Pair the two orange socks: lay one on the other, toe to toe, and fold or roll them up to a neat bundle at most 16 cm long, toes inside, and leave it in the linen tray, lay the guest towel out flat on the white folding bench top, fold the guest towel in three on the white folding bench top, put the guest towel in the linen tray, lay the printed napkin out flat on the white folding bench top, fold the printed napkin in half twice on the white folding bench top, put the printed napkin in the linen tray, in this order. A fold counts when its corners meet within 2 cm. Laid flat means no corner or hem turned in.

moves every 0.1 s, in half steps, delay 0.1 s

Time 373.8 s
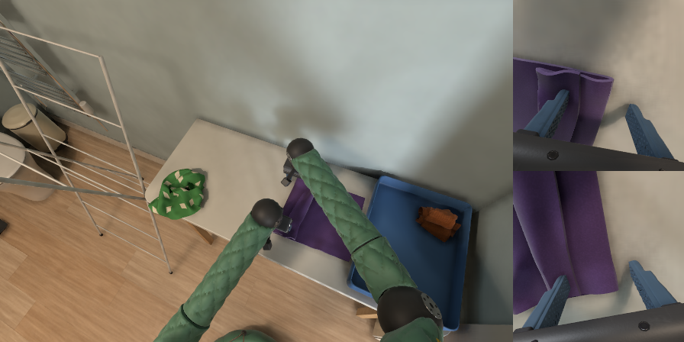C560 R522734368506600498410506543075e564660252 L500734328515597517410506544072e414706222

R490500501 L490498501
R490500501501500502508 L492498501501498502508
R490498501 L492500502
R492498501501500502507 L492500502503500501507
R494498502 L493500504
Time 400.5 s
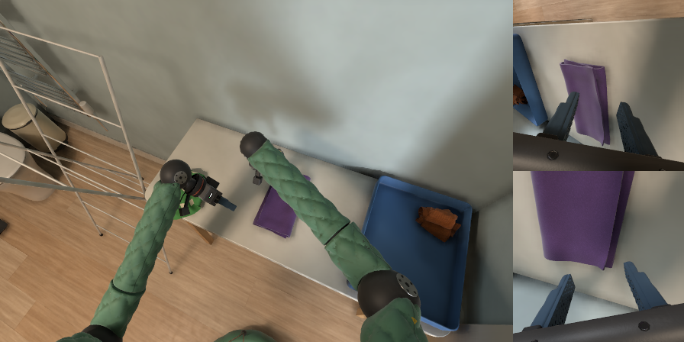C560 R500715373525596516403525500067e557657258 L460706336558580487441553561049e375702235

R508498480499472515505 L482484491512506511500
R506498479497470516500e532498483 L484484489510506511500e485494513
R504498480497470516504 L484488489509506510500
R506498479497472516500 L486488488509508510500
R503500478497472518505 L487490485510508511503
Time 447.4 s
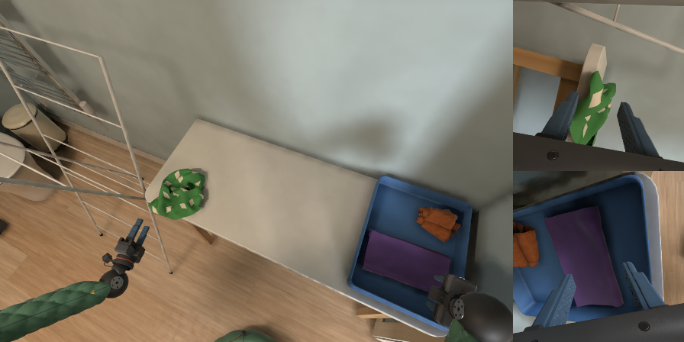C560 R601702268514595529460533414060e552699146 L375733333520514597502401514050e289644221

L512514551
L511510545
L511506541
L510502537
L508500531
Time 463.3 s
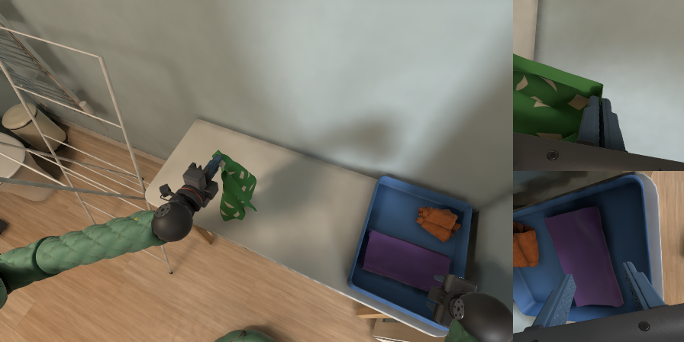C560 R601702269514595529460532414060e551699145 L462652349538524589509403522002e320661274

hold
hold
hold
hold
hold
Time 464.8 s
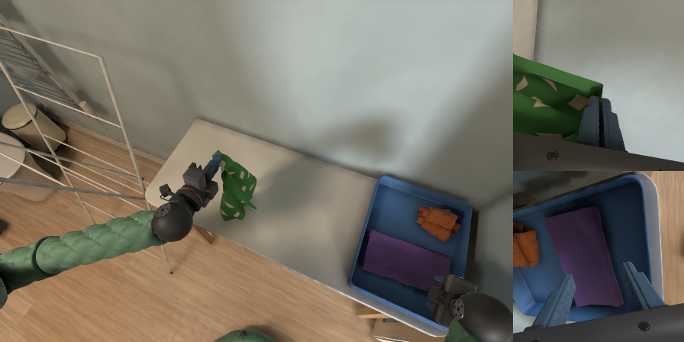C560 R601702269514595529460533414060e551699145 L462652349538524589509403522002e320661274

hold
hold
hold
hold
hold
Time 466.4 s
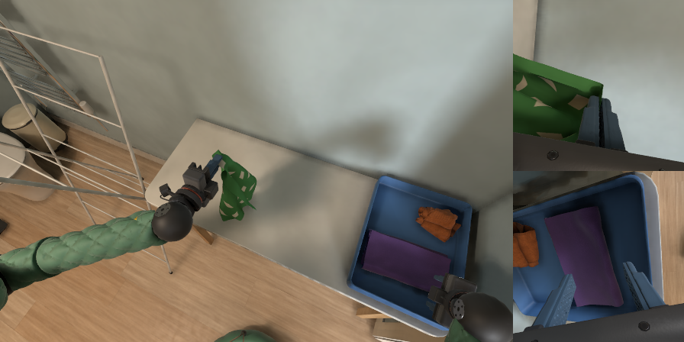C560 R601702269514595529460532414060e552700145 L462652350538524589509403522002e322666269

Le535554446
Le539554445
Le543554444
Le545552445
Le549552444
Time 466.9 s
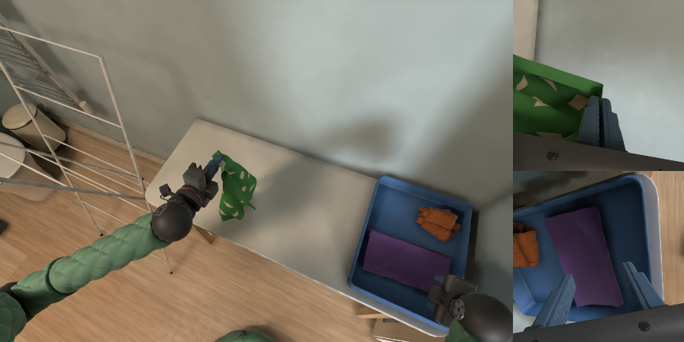C560 R602702268514595529460533414060e552699145 L462652349538524589509403522002e332680254

Le552548445
Le546540453
hold
hold
hold
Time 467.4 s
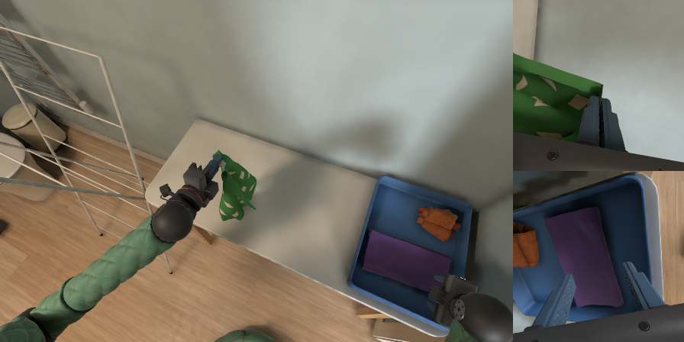C560 R602702268514595529460533414060e552700145 L462652349538524589509403522002e339687245

hold
hold
hold
hold
hold
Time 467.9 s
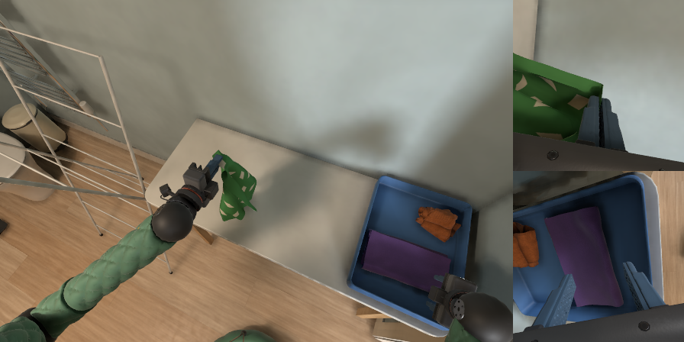C560 R602702269514595529460532414060e552700145 L462652349538524590509403522002e339687245

R463492516504502513500
R428484532511502526500e456518546
R416480538512500530500
R414478539512500530500e442518553
R414480541512500530500
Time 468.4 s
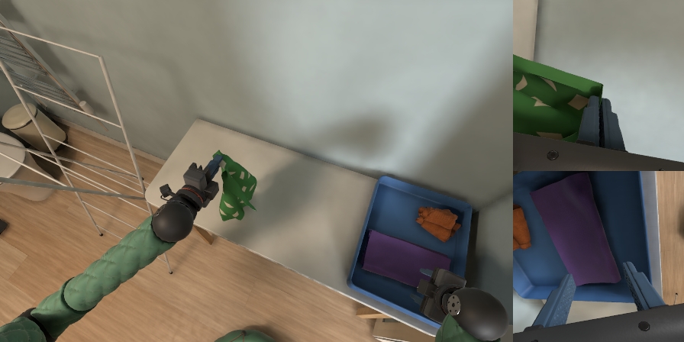C560 R588699275498593536454531417060e541703154 L462652349538524590509403522002e339687245

R417482542512500530500e438512554
R418486544512500530500
R419490541512500530500e432510550
R420494539512500530500
R419496537512502530500e429504540
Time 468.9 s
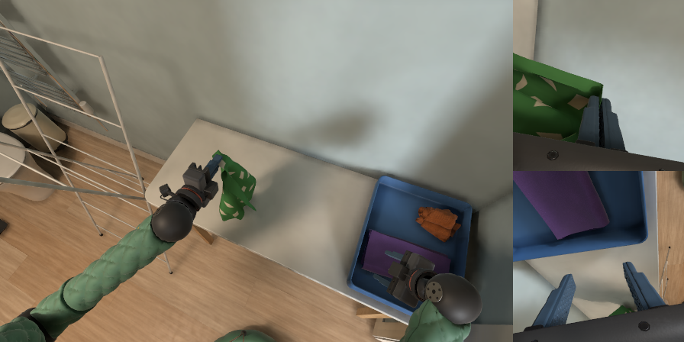C560 R565696287474585545446526420060e523706166 L462652349538524590509403522002e339687245

R421494536512502530500
R423494536512500530500e430498536
R423500534511500528500
R422506532511500526500
R425510533510500524500e466498500
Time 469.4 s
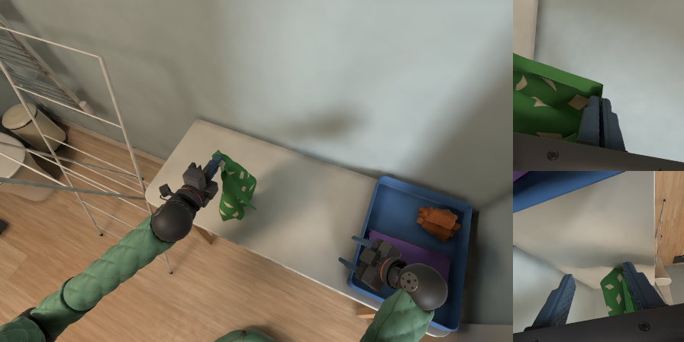C560 R544696297453570553439518423060e504706172 L462652350538524589509403522002e339687245

R425512535510500524500e474498498
R431516533508500525500e476498497
R429520534510502524500e486500490
R429526534510502524500e486500488
R427534534511500526500e497500484
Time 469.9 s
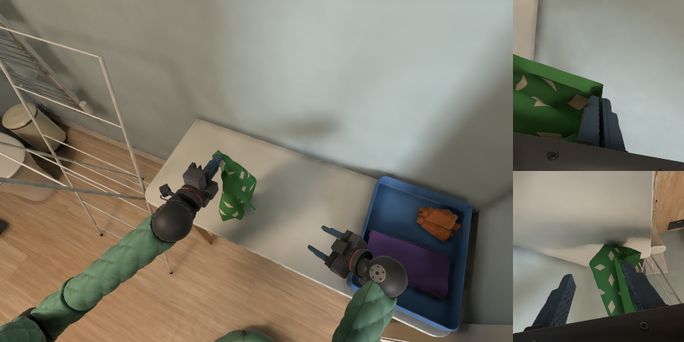C560 R524701307440554559435510424060e498706169 L462652350538524589509403522002e340687245

R426536533511500526500
R424542531510500524500e489500491
R426542531510502524500e494500494
R432538529509502522500e503500495
R459520516507500515500
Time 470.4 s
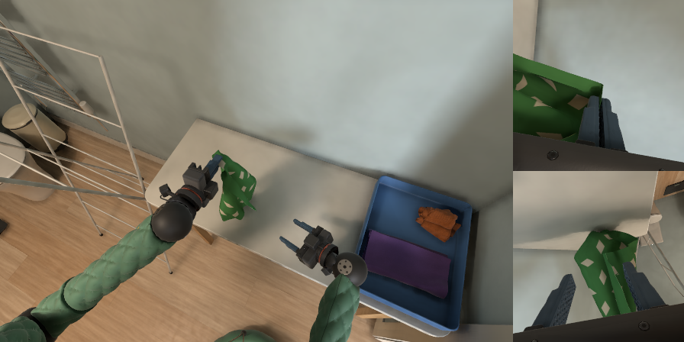C560 R504712317430533563434502425060e496705166 L462652350538524590509403522002e340687245

hold
R501498497500500500500
hold
R501498497
hold
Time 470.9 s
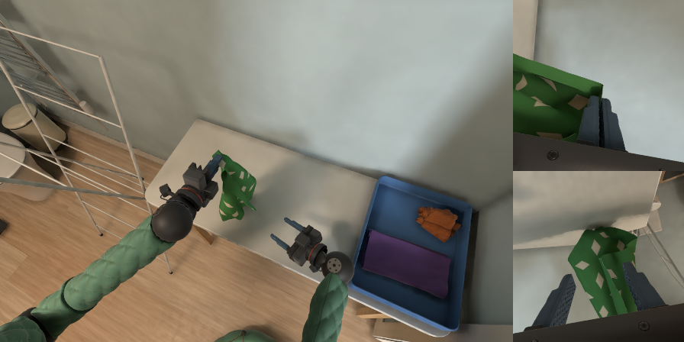C560 R500714318429530563434501425060e496705166 L462652350538524589509403522002e340687245

hold
hold
R503498497
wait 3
R478488511501506502494e499500504
R456480527503510501489e507502502
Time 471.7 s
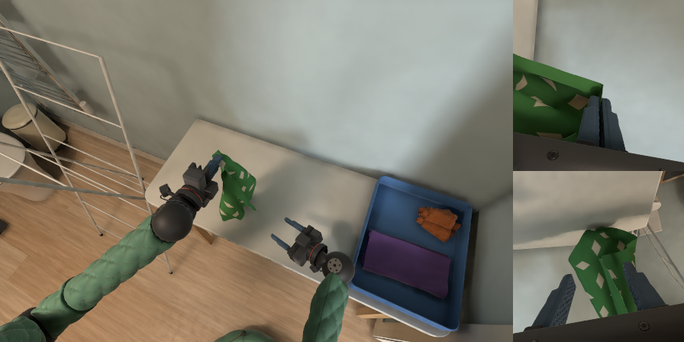C560 R499713319429529564433500426060e496705166 L462652349538524589509403522002e340687245

R452480533503512501500e498500507
R459484530503512503487e493500511
R463486529503512503500
R469490527503510501500e493498511
R472494524e504498513
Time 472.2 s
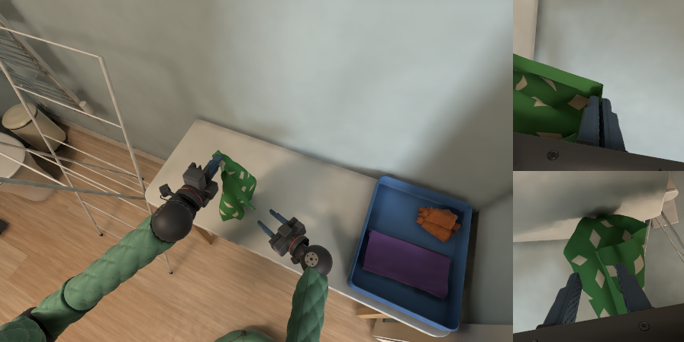C560 R487710328436527572425501433044e494705167 L462652350538524590509403522002e340687245

R473498521500504500500e518502515
R475502521500502500500
R477504518500500500503
R478504518e505498522
R480506517500500500496e515500520
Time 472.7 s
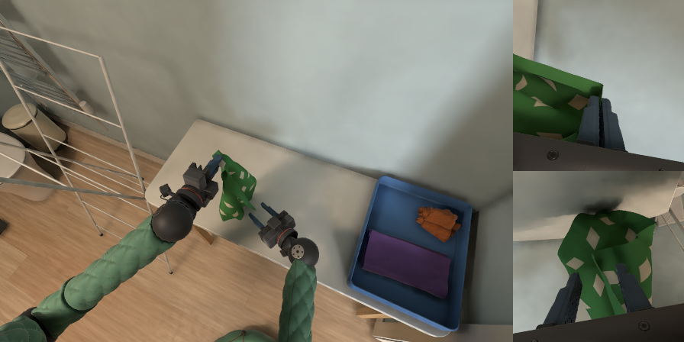C560 R480711334437527573425500434047e496705170 L462652350538524589509403522002e340687245

R489508516
R494512513
R496508506
hold
hold
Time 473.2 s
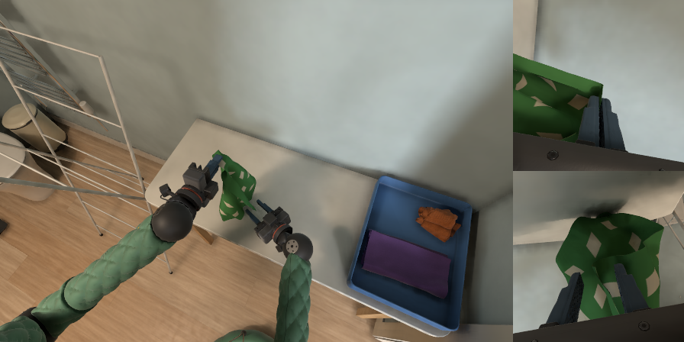C560 R478713338437527573424501434040e497705173 L462652350538524589509403522002e340687245

R501496497
hold
hold
hold
hold
hold
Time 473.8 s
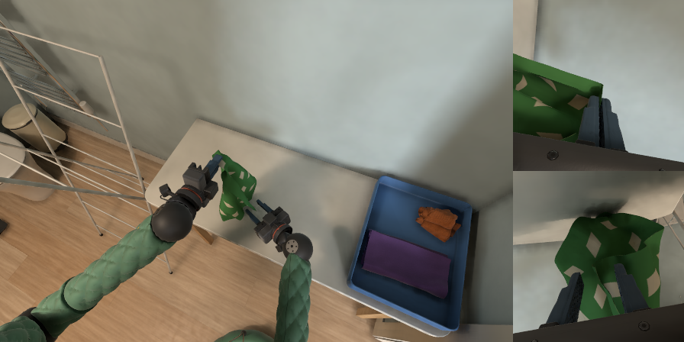C560 R478713338437527573424501434040e497705173 L462652350538524589509403522002e340687245

hold
R501496497500500500492
hold
hold
hold
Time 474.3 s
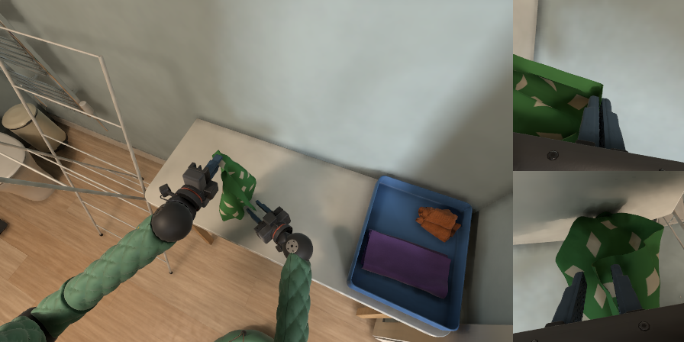C560 R478713338437527573424500434032e497705173 L462652349538524589509403522002e340687245

R501498497501500502492
hold
hold
R501496496502500499492
hold
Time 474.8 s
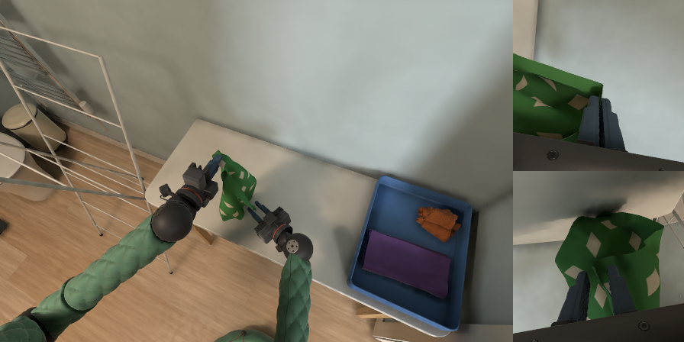C560 R479713338437526573424500434016e497705173 L462652350538524589509403522002e340687245

R499498498
R499498498500500500493
hold
hold
R501498497500500500495
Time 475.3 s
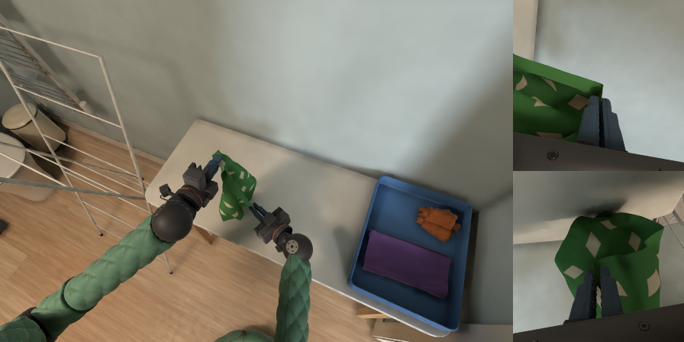C560 R478713338437526573424501435007e497705173 L462652350538524589509403522002e340687245

hold
R501496497
R501496497
hold
hold
hold
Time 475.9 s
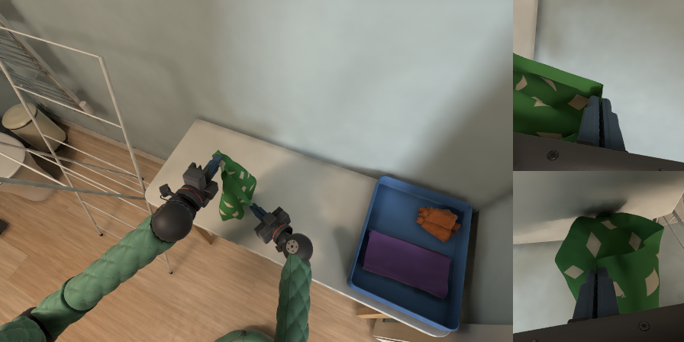C560 R478713338437526573424501435002e497705173 L462652350538524589509403522002e340687245

hold
R504496499499500498500 L502496499
R520486502498502488500 L501494508496500501500
R535474505498504480500 L500492519494500502500
R543466509496506474500 L500490525493500504500
R540466512496506474500 L502492527493502504500
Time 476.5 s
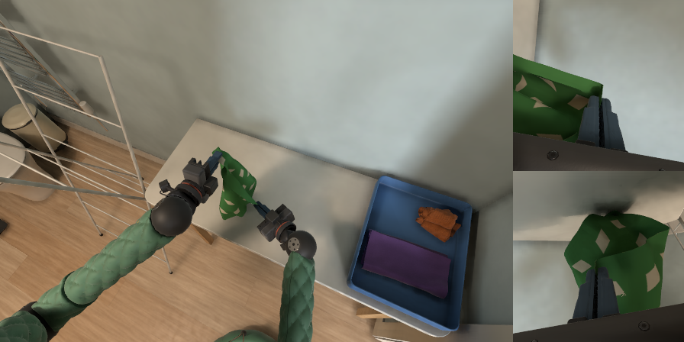C560 R484710339443535574423509436002e501705174 L462651353537527589511404525002e340686250

R540466512496504474500 L504492526493502504500
R537468509496504474500e514498529 L504494524492500502500
R539464508496506474500 L504494524490500503500
R539462508496506474500 L502494525490502503500
R539464510496504474500 L502494525493502504500
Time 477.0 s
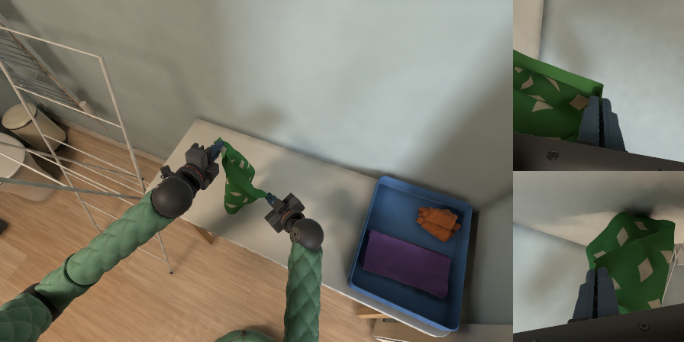C560 R494701342456551574424524439002e505705180 L462651361538535586514406532002e340682261

R538462513498504473500 L502492525493502504500
R536462513496506474500 L506494523493500504500
R539458515495506472500e515492546 L507494523492500502500
R537458515495506472500 L509496520492502502500
R534458514496504474500 L507498521493502504500
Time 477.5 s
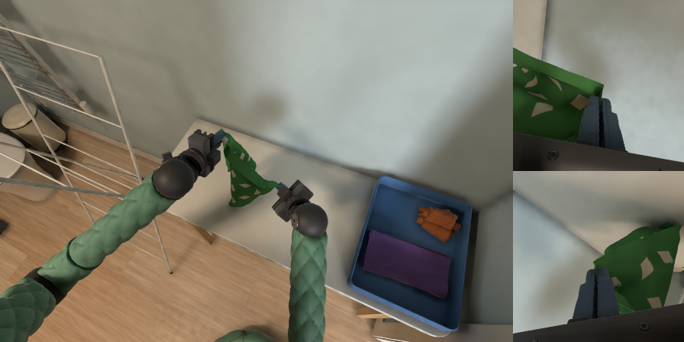C560 R505691347474563574430540441002e511704190 L463650368537542583517409539002e342679270

R533458512496504474500 L508498525493500504500
R532460513496504474500 L510498524490500503500
R532462513498506473500e519490546 L509496522490502503500e521494533
R532464513498506473500 L509498520493502504500
R533458510496506474500 L511498520493500504500
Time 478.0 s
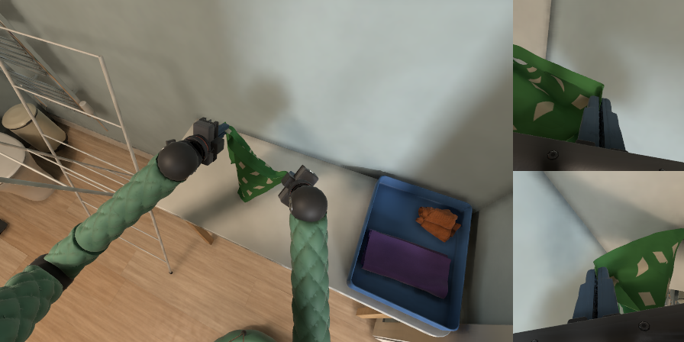C560 R513682351493569572439554442002e517702200 L465651376536550579521413545002e346677278

R535456510496506474500 L513498521492500502500
R535456512496504474500 L513498521492502502500
R534458514496504474500 L513500521493502504500
R532456515496506474500e523480549 L511502522493500504500
R528454516496506474500 L513504519492500502500
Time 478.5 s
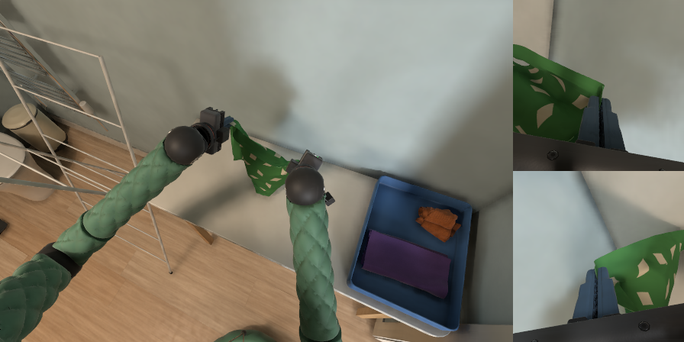C560 R522671355514571569451565442002e525697211 L469652382535556575524417551002e351675285

R526456517496504474500 L513504519492502502500
R526456517496504474500 L513500519493502504500
R526456517498504473500 L514500518493500504500
R526454517498506473500 L516500518492500502500
R526456515496506474500 L514502518492502502500
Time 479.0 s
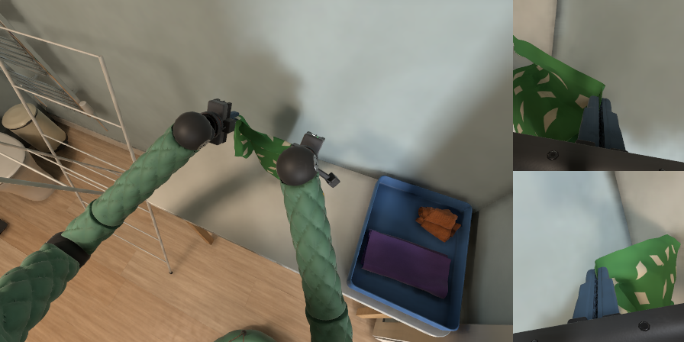C560 R529660361534568565465573442002e533692222 L472653388534562571526422556002e356673292

R524458515496504476500 L512502517493502504500
R515472508497502484500 L508500510
R506486500 L504496501498500501500
hold
hold
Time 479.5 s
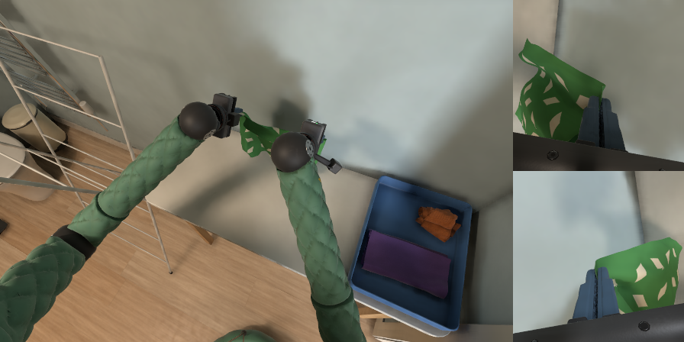C560 R532654363543565563472575440002e537688228 L474654391533565568528424559002e359672295

hold
hold
L503498497
L503498497
hold
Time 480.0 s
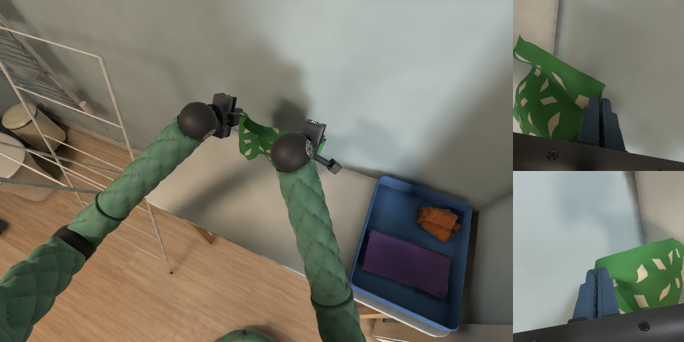C560 R532655363543565563472575440002e537688228 L474654391533565568528424559002e359672295

L501496497
hold
hold
hold
hold
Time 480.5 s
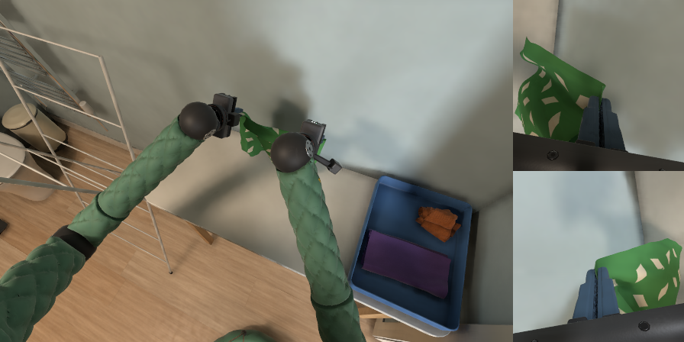C560 R532654363543565563472575440002e537688228 L474654391533565568528424559002e359672295

hold
R501496497
hold
hold
hold
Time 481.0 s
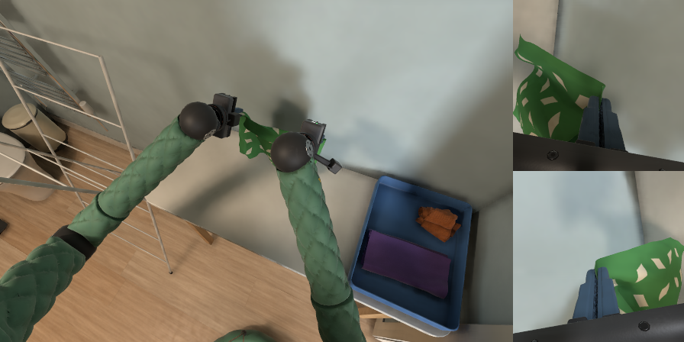C560 R532654363543565563472575440002e537688228 L474654391533565568528424559002e359672295

hold
hold
hold
hold
hold
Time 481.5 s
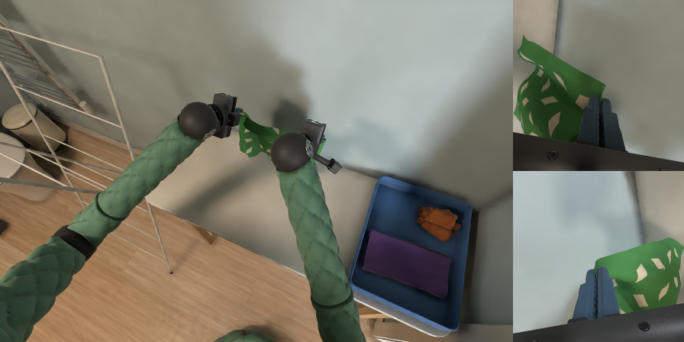C560 R532654363543565563472575440002e537688228 L474654391533565568528424559002e359672295

hold
hold
hold
hold
hold
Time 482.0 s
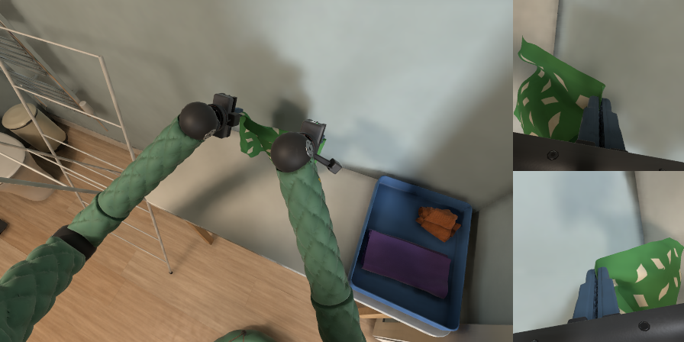C560 R532654363543565563472575440002e537688228 L474654391533565568528424559002e359672295

hold
hold
hold
hold
hold
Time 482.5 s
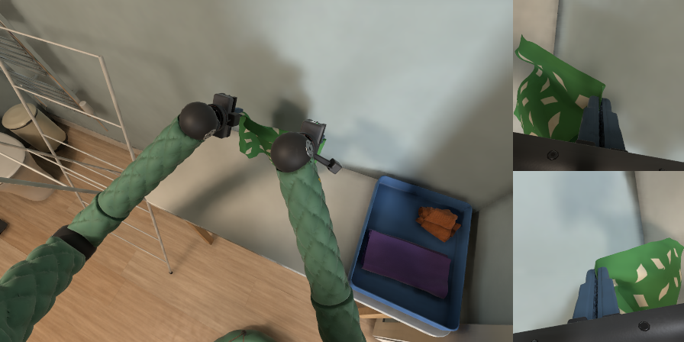C560 R532654363543565563472575440002e537688228 L474654391533565568528424559002e359672295

hold
hold
hold
hold
hold
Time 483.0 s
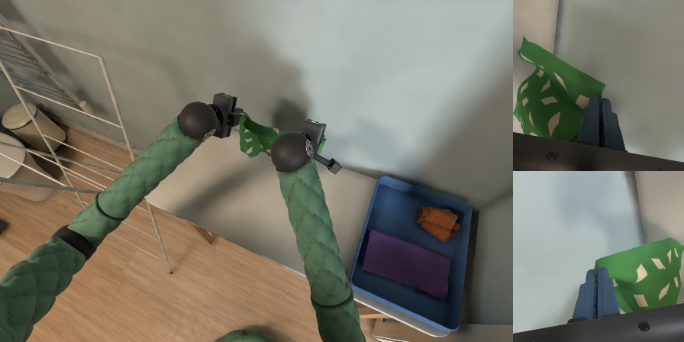C560 R532654363543565563472575440002e537688228 L474654391533565568528424559002e359672295

hold
hold
hold
L501502497496510493500
R503498495 L504508499489518485500
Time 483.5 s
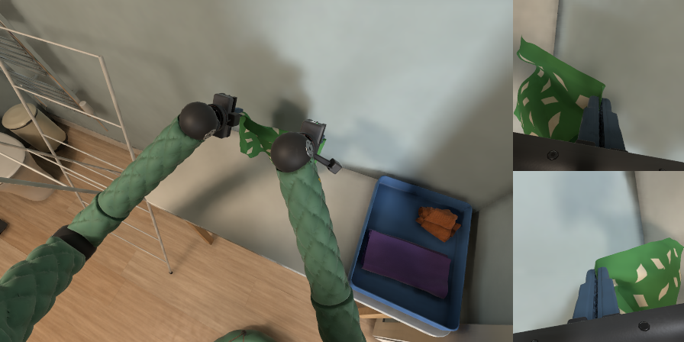C560 R532654363543565563472575440002e537688228 L474654391536566566528424559002e358672295

R503498495 L502510499485522480500
R504498494 L502508499485524480500
R505496496503500501500 L502506499487524479500e484494497
R505496496 L503504501487524481500
R505496496 L502504499487524481500
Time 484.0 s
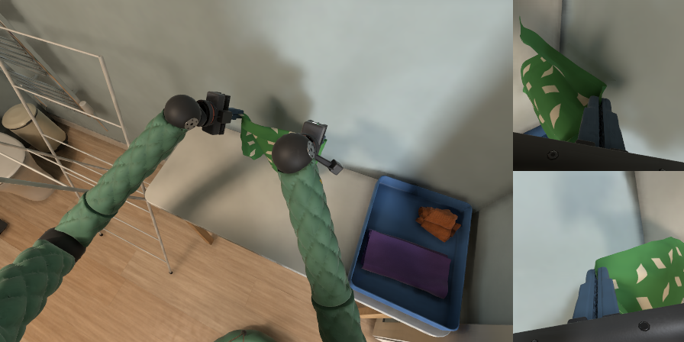C560 R533655363543565563472576441002e537688227 L475658392560564547528428563002e351670293

R505496496500498500500 L500502500487522479500
R505496496 L499504498485522480500
L499502498486524482500
R505496496 L499502498487524481500
R508496498 L501504497487522479500
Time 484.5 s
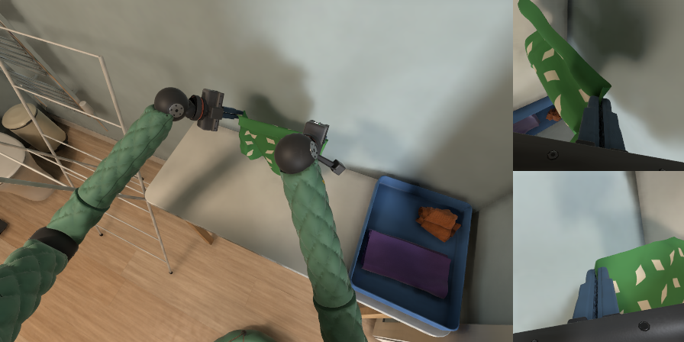C560 R534654363542565563472576441002e538688227 L474659393579556524529431566002e348668293

L501504497486522482500
R505496496 L500502500486524482500
R505498496 L498502501487524481500
L499502498487524479500
R503498497501498502500 L499500498487522479500
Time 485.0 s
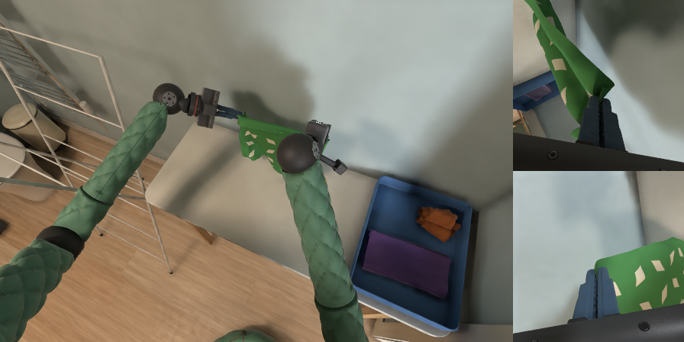C560 R535655363542565563472576441002e539688226 L474661394591542500531434568002e353670294

R503496497 L498500501487520481500
L499500498492514490500
R503496495 L499498498497506497500
hold
hold
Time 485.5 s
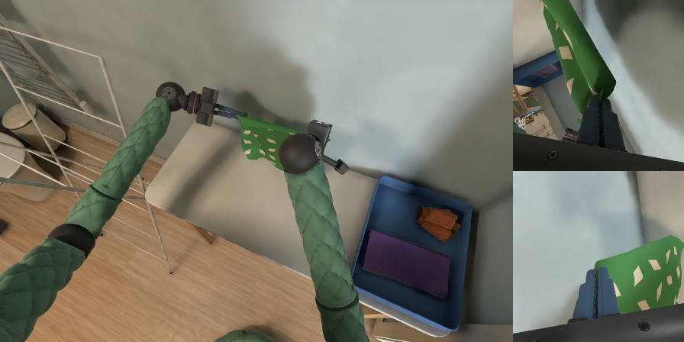C560 R535654363541565564472576441002e539688226 L474662394593534488532435569002e358671295

L501494496
hold
hold
hold
hold
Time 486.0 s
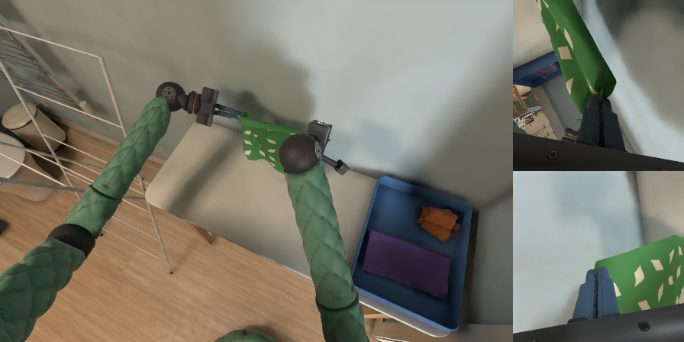C560 R535654363541565564472576441002e539688226 L474662394593534488532436569002e358671295

hold
hold
hold
hold
hold
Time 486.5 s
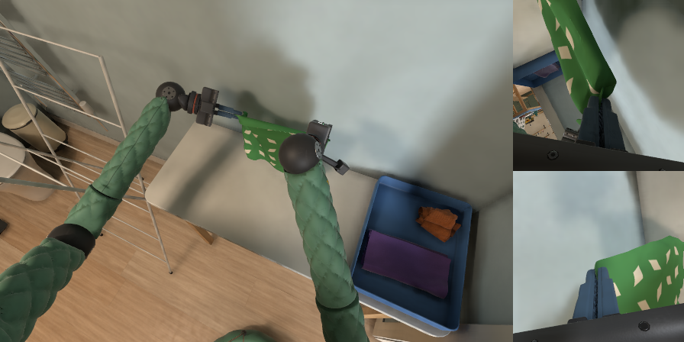C560 R535654363541565564472576441002e539688226 L474662394593534488532435569002e358671295

hold
hold
hold
hold
hold
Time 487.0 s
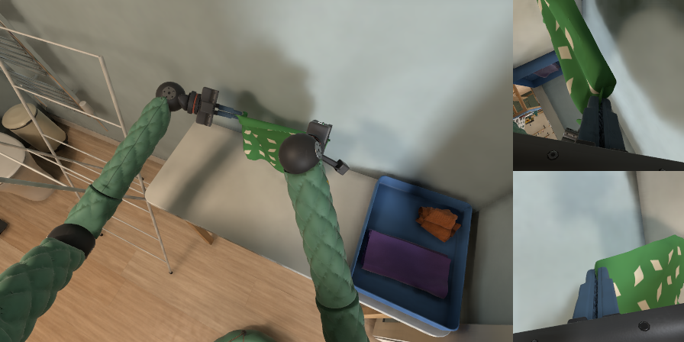C560 R535654363541565564472576441002e539688226 L474662394593534488532436569002e358671295

hold
hold
hold
hold
hold
